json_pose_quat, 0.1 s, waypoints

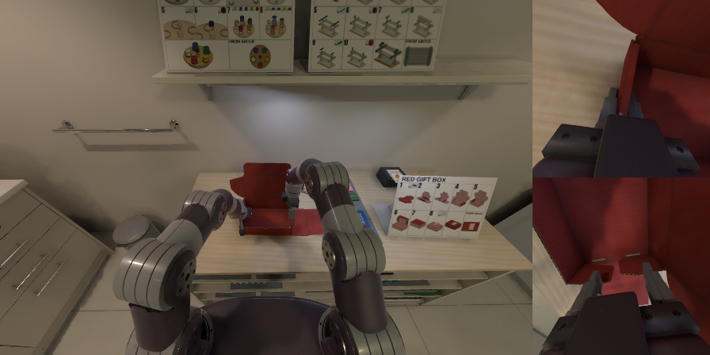R 542 -121 89, 2 -1 -100, 100 1 2, 70. L 548 113 27, 46 0 -89, -2 -100 -1, 18. Base. Camera 24 0 801, 72 0 -69, -1 -100 0
{"right": {"position": [0.542, -0.121, 0.089], "rotation": [0.010, 0.705, 0.709, 0.003], "gripper": 0.070}, "left": {"position": [0.548, 0.113, 0.027], "rotation": [0.003, -0.972, 0.010, -0.235], "gripper": 0.018}, "base": [0.000, 0.000, 0.000]}

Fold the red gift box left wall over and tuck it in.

{"right": {"position": [0.532, -0.131, 0.109], "rotation": [0.007, 0.705, 0.710, 0.004], "gripper": 0.035}, "left": {"position": [0.548, 0.113, 0.019], "rotation": [-0.001, -0.972, 0.009, -0.235]}, "base": [0.000, 0.000, -0.001]}
